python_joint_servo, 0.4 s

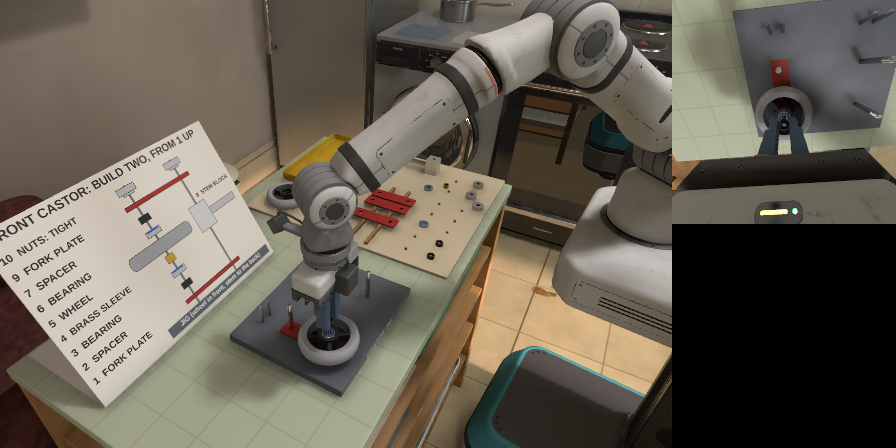R joints -58 50 72 0 58 52, 414 560 889, 0 0 -100, 9 -100 0, 14. Torso joints 480. Camera 87 975 1453, 48 -65 -59, -81 -59 -1
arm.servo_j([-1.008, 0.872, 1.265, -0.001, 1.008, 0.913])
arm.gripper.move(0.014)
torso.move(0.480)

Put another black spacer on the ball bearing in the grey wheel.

arm.servo_j([-1.008, 0.887, 1.272, -0.001, 0.986, 0.914])
arm.gripper.move(0.007)
